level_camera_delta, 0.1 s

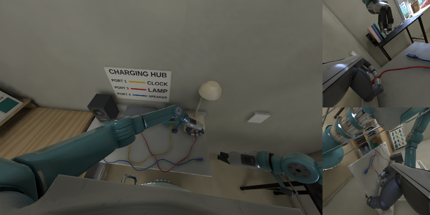R 306 536 142, 4 91 41, -100 0 10, 14, tips 18 26 107, 17 67 108, 7 44 74. L 204 603 283, 20 97 -12, -97 21 10, 0, tips 18 -36 106, 20 -55 107, 7 -45 63. Base. Camera 631, 0 77 63, 100 0 0

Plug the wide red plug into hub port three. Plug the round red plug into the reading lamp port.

R500500500500500500501t500500500i500499500m500500500 L500500503500500500501t501488495i502514489m500500500
